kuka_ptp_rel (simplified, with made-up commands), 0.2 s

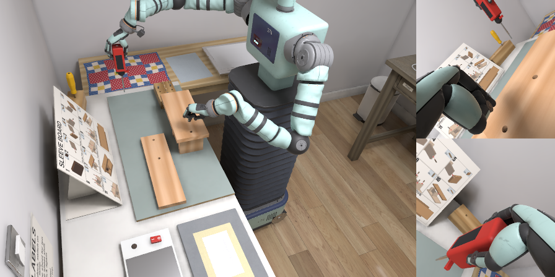R joints 75 51 -56 83 83 -95 85, 616 -214 1163, 1 0 -100, 98 -18 1, 35, tips 13 13 104, 19 61 105, 3 61 106. L joints 15 29 -20 124 56 -76 31, 436 111 1029, 23 -26 -94, -80 51 -33, 0, tips 18 -37 68, 14 -40 104, 5 -37 62. Torso joints 369. Base. Camera 800 982 1867, -33 -63 -70, -91 41 5

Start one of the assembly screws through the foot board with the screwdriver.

R: GRIP(20.1)
